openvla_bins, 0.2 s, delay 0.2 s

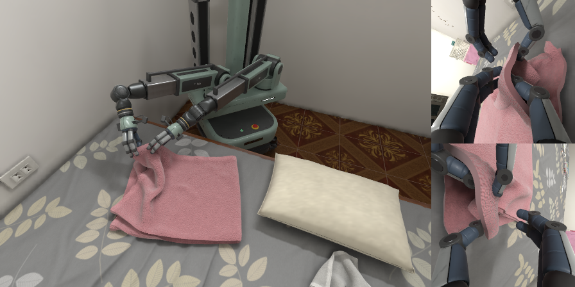R -321 35 873, 27 96 2, -3 3 -100, 44, tips 0 -31 146, 12 30 147, -12 30 147. L -260 22 884, -72 64 -27, -16 22 96, 0, tips 0 10 147, 12 -7 148, -12 -6 148. Camera 775, 1 -69 -73

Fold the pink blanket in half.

128 128 128 128 128 128 90 128 128 128 128 128 128 128 128 128 128 128 128 128 128 128 0 128 128 128 128 128 128 128 128 128
